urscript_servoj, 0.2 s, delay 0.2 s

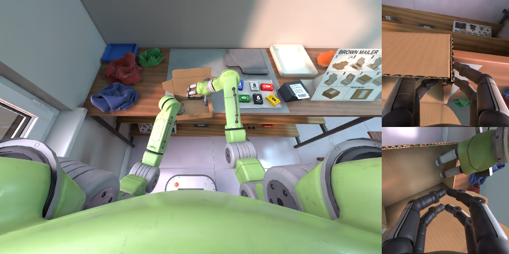R joints -5 -4 51 66 73 -108 -44, 580 2 139, 27 64 -72, -13 76 63, 0, tips 18 -6 146, 18 10 146, -18 6 145, -18 -9 147. L joints -17 -13 37 85 19 -95 -39, 560 98 28, 51 2 -86, -10 99 -4, 28, tips 18 22 147, 18 -22 146, -18 -22 146, -18 22 147. Torso joints 699. Base. Head 0 64. Camera 95 0 724, 44 0 -90, 0 -100 0
servoj([-0.0880, -0.0668, 0.8985, 1.1521, 1.2684, -1.8892, -0.7672]) # right
rq_move(255) # right
set_thumb([0.018, -0.006, 0.146]) # right
set_index([0.018, 0.010, 0.146]) # right
set_middle([-0.018, 0.006, 0.145]) # right
set_ring([-0.018, -0.009, 0.147]) # right
servoj([-0.2891, -0.2230, 0.6415, 1.4762, 0.3311, -1.6536, -0.6881]) # left
rq_move(199) # left
set_thumb([0.018, 0.022, 0.147]) # left
set_index([0.018, -0.022, 0.146]) # left
set_middle([-0.018, -0.022, 0.146]) # left
set_ring([-0.018, 0.022, 0.147]) # left
set_torso([0.699])
set_base([0.000, 0.000, 0.0000])
set_head([0.0011, 1.1163])

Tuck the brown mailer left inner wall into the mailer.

servoj([-0.0394, -0.1712, 1.0151, 1.2049, 1.1691, -1.9749, -0.4990]) # right
rq_move(228) # right
set_thumb([0.018, -0.015, 0.146]) # right
set_index([0.018, 0.015, 0.147]) # right
set_middle([-0.018, 0.014, 0.146]) # right
set_ring([-0.018, -0.015, 0.146]) # right
servoj([-0.2867, -0.2236, 0.6420, 1.4769, 0.3320, -1.6541, -0.6901]) # left
rq_move(200) # left
set_thumb([0.018, 0.021, 0.146]) # left
set_index([0.018, -0.020, 0.146]) # left
set_middle([-0.018, -0.021, 0.146]) # left
set_ring([-0.018, 0.020, 0.147]) # left
set_base([0.000, 0.000, 0.0004])
